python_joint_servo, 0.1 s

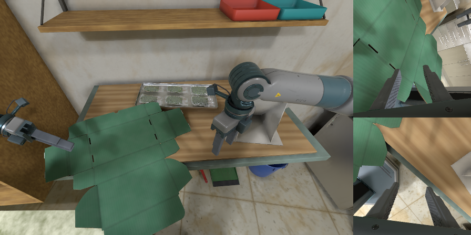R joints 82 41 -78 133 -90 99 54, 439 -159 978, 0 0 -100, 61 -79 0, 61. L joints 11 55 6 98 114 -103 -1, 457 395 948, -7 -82 -57, -34 -52 79, 50. Torso joints 710. Base. Head 0 46. Camera 135 1 1437, 69 0 -72, 0 -100 0
right.servo_j([1.435, 0.710, -1.362, 2.325, -1.569, 1.725, 0.947])
right.gripper.move(0.061)
left.servo_j([0.199, 0.962, 0.112, 1.702, 1.986, -1.804, -0.018])
left.gripper.move(0.050)
torso.move(0.710)
base.move(0.000, 0.000, 0.000)
head.move(-0.002, 0.802)

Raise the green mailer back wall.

right.servo_j([1.434, 0.710, -1.363, 2.325, -1.570, 1.725, 0.948])
left.servo_j([0.203, 0.952, 0.117, 1.700, 1.978, -1.818, -0.014])
